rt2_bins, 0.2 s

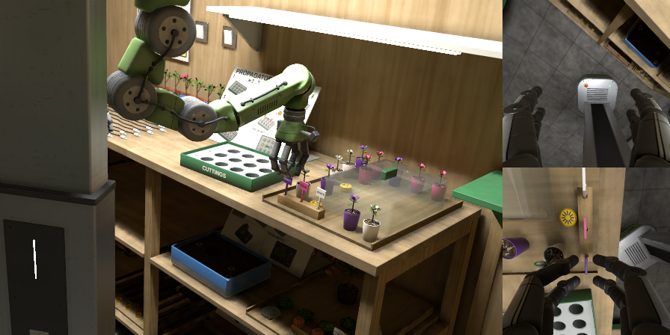R 309 -493 946, 0 1 -100, -81 59 1, 20, tips 18 -18 146, 18 18 146, -18 18 146, -18 -17 146. L 366 131 987, 0 0 -100, 0 -100 0, 126, tips 18 74 147, 18 -74 147, -18 -74 147, -18 74 147. Base. Camera -1182 -587 1473, 94 12 -33, 16 -98 8

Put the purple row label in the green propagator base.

0 127 127 120 127 128 128 240 128 129 127 128 127 128 128 127 128 128 128 128 128 128 128 128 128 128 0 128 128 128 128 128 128 128 128 128 128 128 128 128 128 128
